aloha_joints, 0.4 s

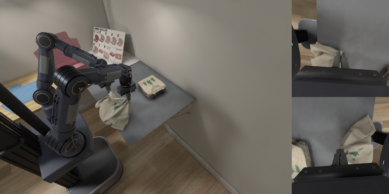R joints -22 33 -10 89 -15 66 111, 481 -132 910, -5 0 -100, -100 0 5, 2. L joints -16 34 9 101 -27 59 -46, 427 73 869, -4 1 -100, 100 5 -4, 4. Torso joints 430. Base. Camera 225 -729 1582, 38 57 -73, 79 -61 -7
[-0.284, 0.594, 0.159, 1.769, -0.464, 1.031, -0.798, 0.03, -0.384, 0.576, -0.169, 1.561, -0.258, 1.159, 1.939, 0.02, 0.430, 0.000, 0.000, 0.000]

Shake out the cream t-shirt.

[-0.238, 0.784, 0.128, 1.552, -0.439, 1.086, -0.813, 0.02, -0.281, 0.844, -0.164, 1.279, -0.216, 1.203, 1.850, 0.00, 0.430, 0.000, 0.000, 0.000]
